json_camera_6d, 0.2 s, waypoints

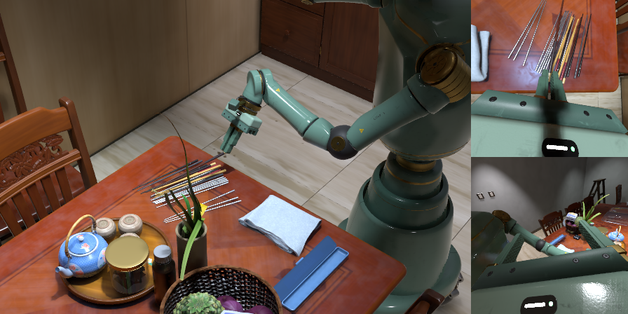R 153 -462 1824, 14 68 -72, -98 0 -19, 110. L -26 -27 1939, -46 86 23, -63 -49 60, 7. Camera 1317, 1 -77 -64
{"right": {"position": [0.153, -0.462, 1.824], "rotation": [0.127, -0.730, -0.672, -0.982, 0.000, -0.187], "gripper": 0.110}, "left": {"position": [-0.026, -0.027, 1.939], "rotation": [-0.630, -0.130, -0.766, -0.628, -0.495, 0.601], "gripper": 0.007}}

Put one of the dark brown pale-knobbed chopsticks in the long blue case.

{"right": {"position": [0.153, -0.462, 1.824], "rotation": [0.127, -0.729, -0.672, -0.982, 0.001, -0.186], "gripper": 0.110}, "left": {"position": [0.012, -0.001, 1.913], "rotation": [-0.616, -0.118, -0.779, -0.655, -0.474, 0.589], "gripper": 0.000}}
